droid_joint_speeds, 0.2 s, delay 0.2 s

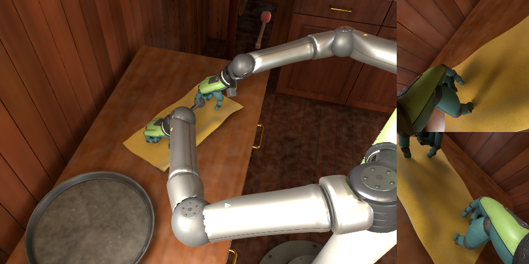R joints 74 15 -88 75 54 -53 37, 644 44 15, 0 0 -100, 86 51 0, 27, tips 15 18 124, 15 77 125, 6 43 74, -10 40 66, -21 39 60. L joints 72 49 -86 91 46 -59 60, 641 267 15, 0 1 -100, -99 -11 0, 29, tips 16 -16 125, 15 -77 125, 7 -43 74, -10 -40 66, -21 -39 59. Camera 66 687 927, 44 -45 -78, -72 -70 0

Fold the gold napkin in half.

[-0.09, -0.05, -0.02, 0.48, -0.48, -0.73, 1.08, 0.68, 0.000, 0.000, 0.000, 0.000, 0.000, 0.000, 0.000, 0.000, 0.000, 0.000, 0.000, 0.000, 0.000, 0.000, 0.000, 0.04, -0.01, -0.02, -0.22, 0.58, 0.39, -1.07, 0.69, 0.000, 0.000, 0.000, 0.000, 0.000, 0.000, 0.000, 0.000, 0.000, 0.000, 0.000, 0.000, 0.000, 0.000, 0.000]
